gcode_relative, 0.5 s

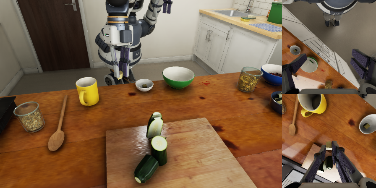R 364 -511 172, 10 -16 -98, 25 96 -13, 17. L 275 -55 276, 0 0 -100, 0 100 0, 120. Camera 706 -907 440, -44 69 -57, 84 55 1

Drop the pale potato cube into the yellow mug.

T1 G91 G1 X-110.4 Y-23.5 Z-5.6 A-1.0 B7.6 C-1.3 S11.7
